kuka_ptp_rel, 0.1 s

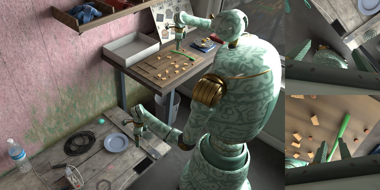R joints 85 50 -63 89 126 -130 55, 558 -329 902, -1 0 -100, 45 -89 0, 31. L joints 14 6 4 102 54 -131 73, 422 292 630, 0 0 -100, 47 -88 0, 110. Torso joints 230. Base. Camera -139 991 1746, 46 -60 -66, -80 -61 0

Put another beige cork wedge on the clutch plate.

R: PTP_REL {A1 0.05, A2 -2.94, A3 -0.42, A4 -2.08, A5 -1.44, A6 0.63, A7 -0.15}
